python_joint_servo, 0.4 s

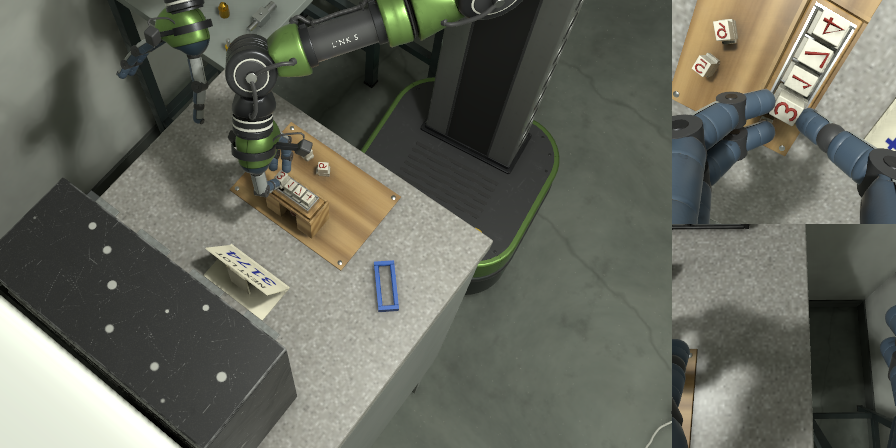R joints 34 -2 100 50 -89 47, 532 -373 170, 63 -8 -78, -5 -100 6, 126, tips 0 -75 146, 12 74 147, -12 74 147. L joints -45 39 40 -35 -71 -114, 542 -151 117, -14 12 -98, 96 27 -10, 13, tips 0 17 145, 12 -14 147, -12 -13 146. Torso joints 843. Camera 1011 249 1324, -34 -21 -92, -52 86 0
right.servo_j([0.588, -0.039, 1.748, 0.876, -1.553, 0.819])
right.gripper.move(0.126)
right.move_thumb(0.000, -0.075, 0.146)
right.move_index(0.012, 0.074, 0.147)
right.move_middle(-0.012, 0.074, 0.147)
left.servo_j([-0.778, 0.681, 0.697, -0.619, -1.236, -1.985])
left.gripper.move(0.013)
left.move_thumb(0.000, 0.017, 0.145)
left.move_index(0.012, -0.014, 0.147)
left.move_middle(-0.012, -0.013, 0.146)
torso.move(0.843)

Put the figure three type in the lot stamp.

left.servo_j([-0.779, 0.664, 0.722, -0.608, -1.232, -1.986])
left.gripper.move(0.011)
left.move_thumb(0.000, 0.016, 0.144)
left.move_index(0.012, -0.013, 0.146)
